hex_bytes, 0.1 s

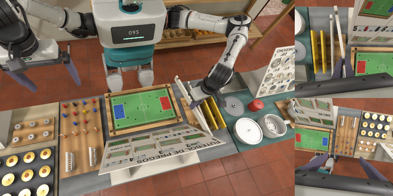R -269 454 273, 0 100 0, -97 0 -23, 128. L 281 655 305, 0 100 0, -92 0 -39, 9. Base. Camera 747, 7 89 46, 100 -8 0

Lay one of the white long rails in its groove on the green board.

8008008008008008000007D38397F67F77F9751FFF800800800
